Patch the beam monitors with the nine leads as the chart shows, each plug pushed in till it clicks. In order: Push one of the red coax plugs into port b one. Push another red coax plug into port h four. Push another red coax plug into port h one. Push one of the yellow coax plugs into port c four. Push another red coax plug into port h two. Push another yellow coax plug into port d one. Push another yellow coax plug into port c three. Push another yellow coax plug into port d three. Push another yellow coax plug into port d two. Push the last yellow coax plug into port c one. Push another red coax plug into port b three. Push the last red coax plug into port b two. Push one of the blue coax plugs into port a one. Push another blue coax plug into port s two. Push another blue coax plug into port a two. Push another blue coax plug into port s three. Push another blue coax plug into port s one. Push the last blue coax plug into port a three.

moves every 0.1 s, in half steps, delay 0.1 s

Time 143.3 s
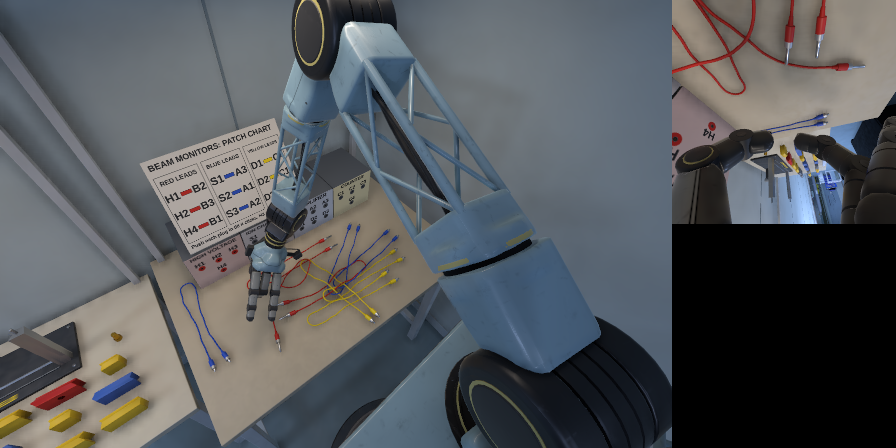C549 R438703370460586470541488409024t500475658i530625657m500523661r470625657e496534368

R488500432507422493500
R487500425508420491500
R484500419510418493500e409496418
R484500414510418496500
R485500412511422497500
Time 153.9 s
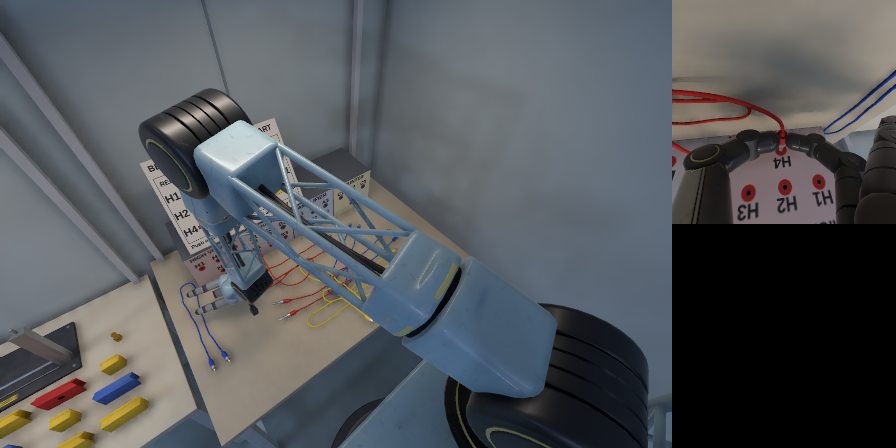C549 R413727386452577543421484440006t500483659i530623659m500511661r470626655e456559341

hold
R500500500
hold
hold
hold
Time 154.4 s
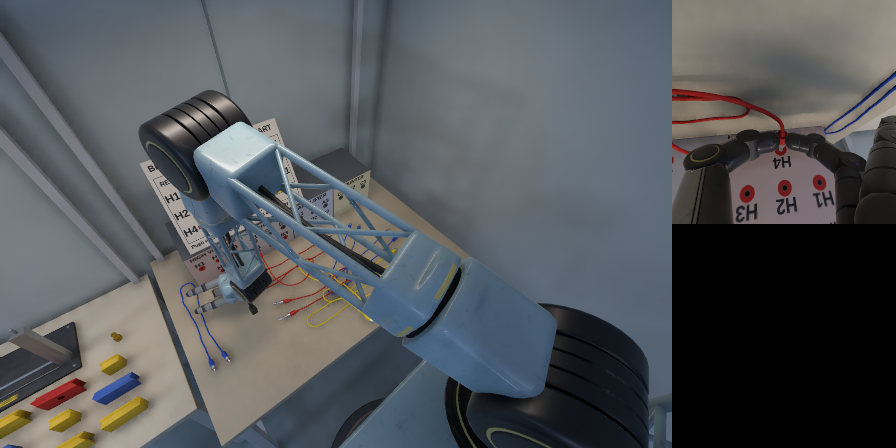C549 R412727386452577543422484440006t500483659i530623659m500511661r470626655e456560341

hold
hold
hold
hold
hold
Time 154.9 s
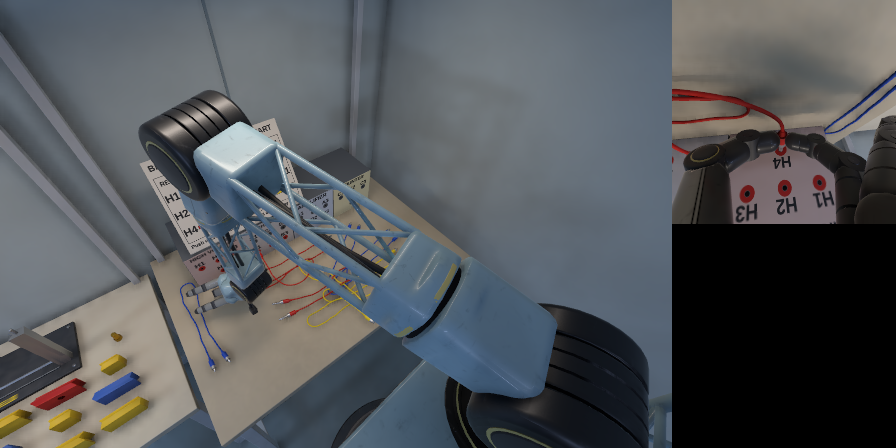C549 R412727386452576543422484440006t500483659i530623659m500511661r470626655e456560341

hold
R500500500
R497502503
R494504506
R493504507
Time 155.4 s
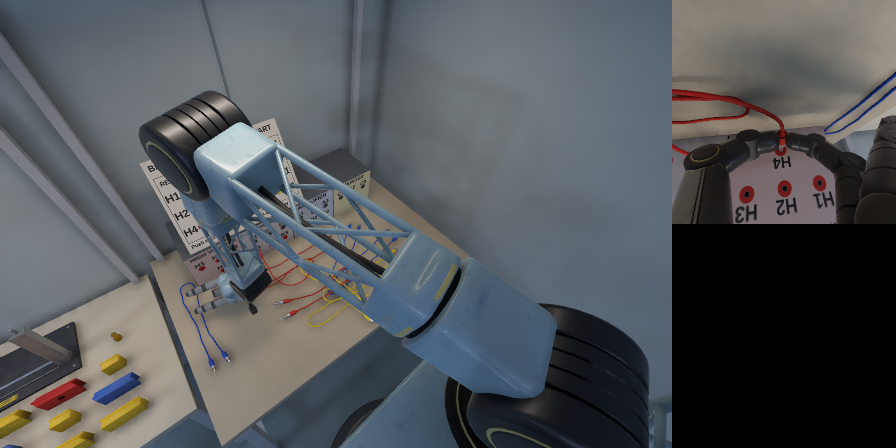C549 R412727387452576543422484440006t500483659i530623659m500511661r470626655e456560341

R493504507
R493504507
R493504507
R493502507
R493500507
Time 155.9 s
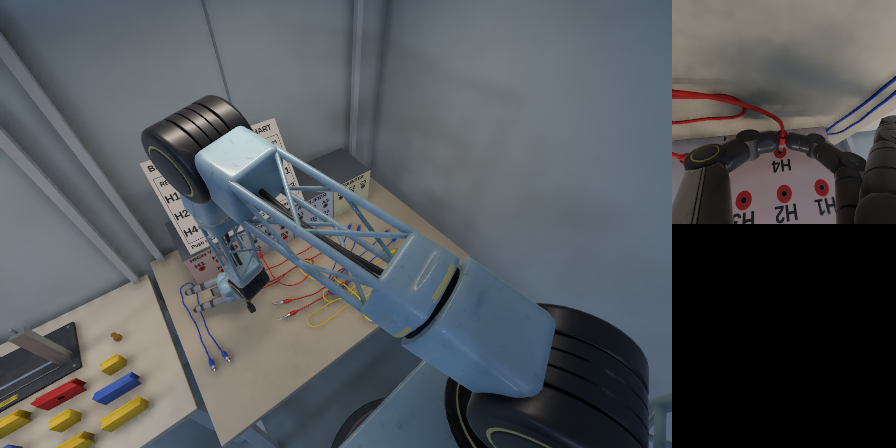C549 R410728389452577543422484440006t500483659i530623659m500511661r470626655e456562342

R493498510
R493498510
R493498510
R494500509
R494496509
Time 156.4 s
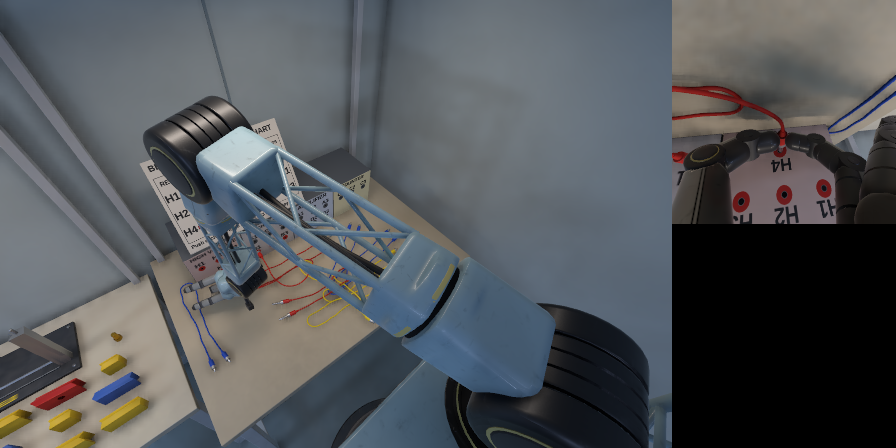C549 R408728391452577543421484440006t500483659i530623659m500511661r470626655e456562342

R494496506
R496494504e507494507
R497494506
R497492509
R497494509
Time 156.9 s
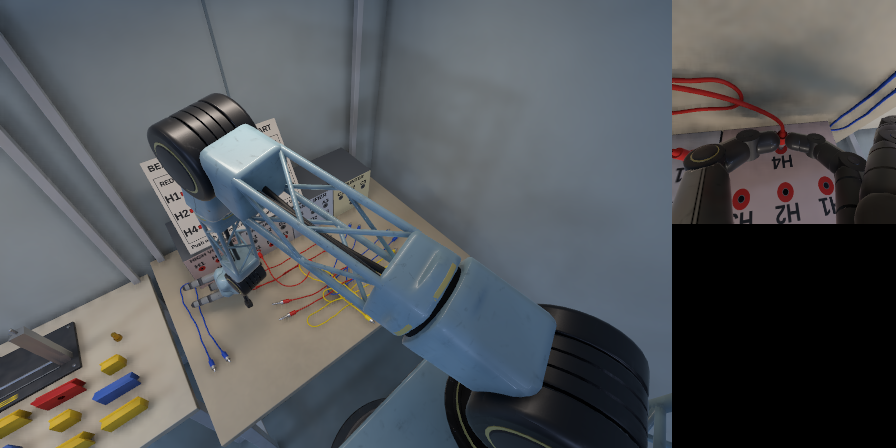C549 R408727392452577543421484440006t500483659i530623659m500511661r470626655e457561343

R494496511
R493500510
R493500510
R494500509
R493498510
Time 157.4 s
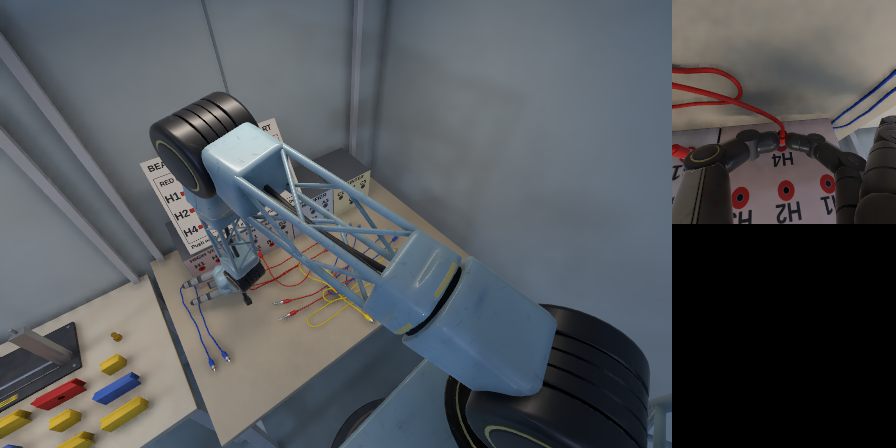C549 R407727394452577543422484440006t500483659i530623659m500511661r470626655e457561344

R490500513
R487500516
R487500516
R486500520
R486500517
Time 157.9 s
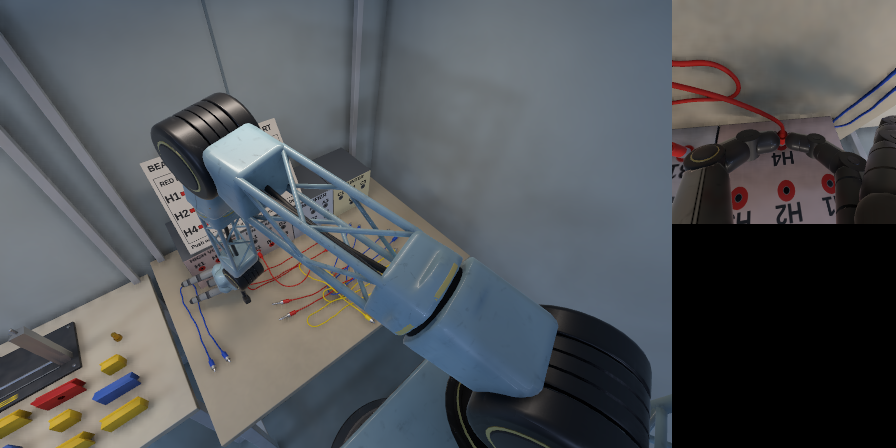C549 R406727395452577542421484440006t500483658i530623659m500512661r470626655e457562344

R486498517
R487500516
R486500517
R483500520
R499502501500500500500
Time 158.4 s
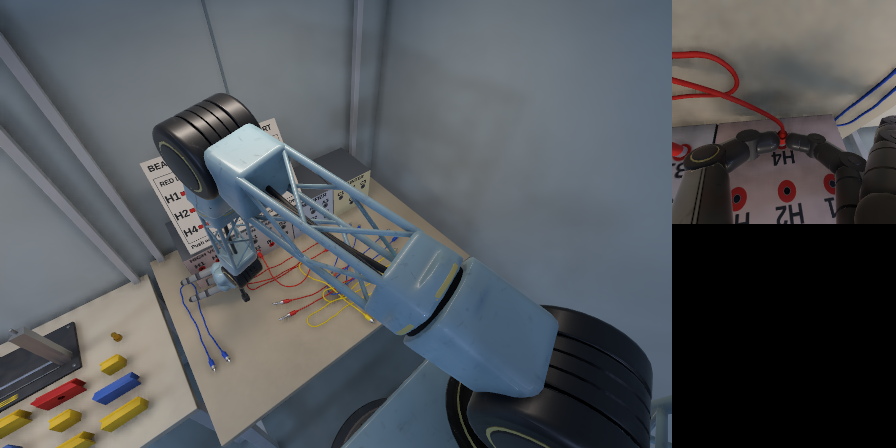C549 R405727396452577542421484440006t500483658i530623658m500512661r470626655e458562344

R500500500
R501502499500500500500
hold
hold
hold
Rt500514492i500504496m500479486r500499501
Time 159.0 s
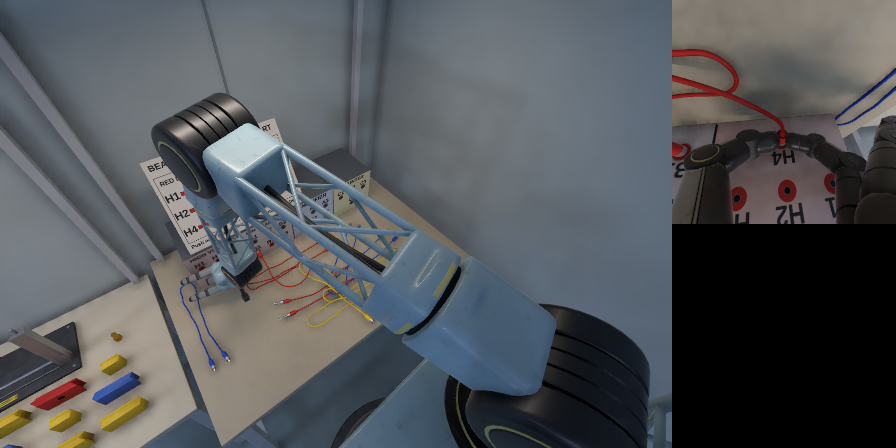C549 R405727397452577543421484440006t500483659i530623658m500511661r470626655e457562344

R500500500501500501500t500505497i500501499m500492496r500500501
Rt500499500i500501500m500500501r500501500
Rm500501500r500500499
Rt500499500i500501499r500501498
Rt500498500i500500501m500502500r500502497
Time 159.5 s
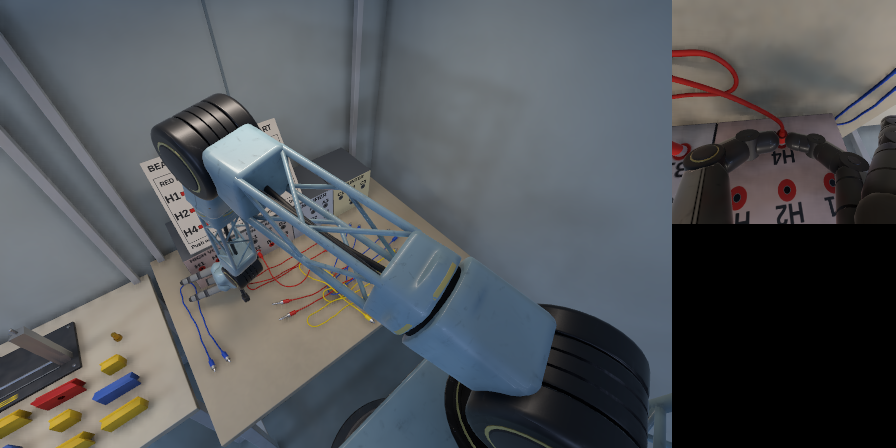C549 R405727397452576543421484440007t500482659i530624658m500512661r470624658e457562344

Rt500496500i500498502m500504500r500503497
Rt500492500i500500501m500510500
Rt500492499i500501499m500511499
Rt500495499m500507499
Rt500499499r500503497
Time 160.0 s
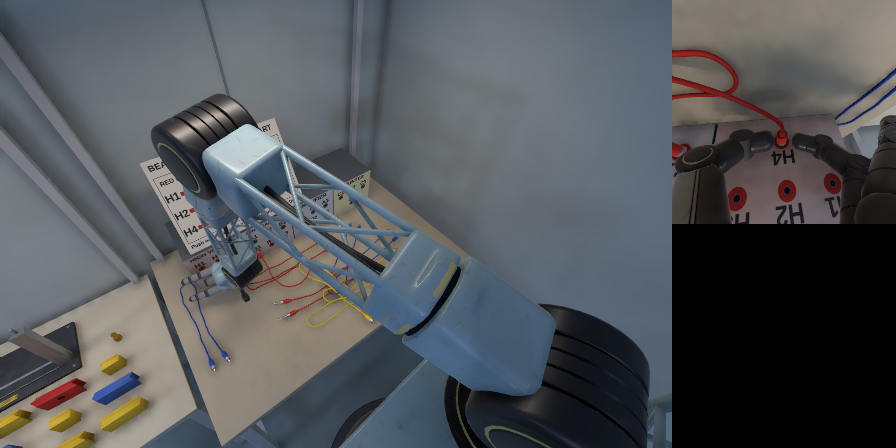C549 R405727397452576543421484440025t500474658i530623658m500522661r470624658e457562344

Rt500501500i500501499
Rr500502498
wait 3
R503500497
R510494484
R522484469
R535458453
